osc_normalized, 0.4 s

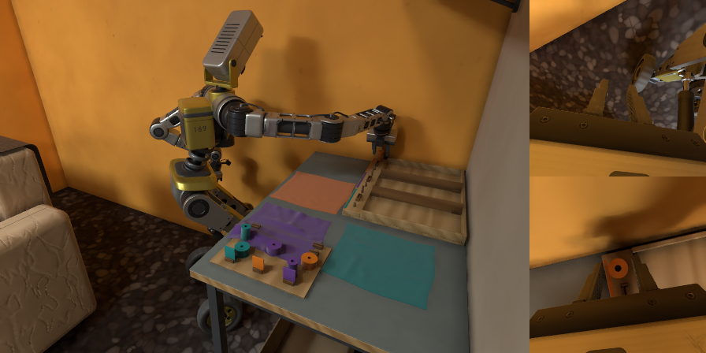R 672 -207 803, 35 29 -89, 65 -76 1, 43. L 30 288 510, -8 14 -99, 11 -98 -15, 30. Base. Camera -246 -1251 1321, 31 84 -44, 94 -35 -1

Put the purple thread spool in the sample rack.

[-0.306, -0.218, 0.247, 0.003, 0.010, 0.012, 0.22, 0.000, 0.000, 0.000, 0.000, 0.000, 0.000, 0.45, 0.000, 0.000, 0.000]
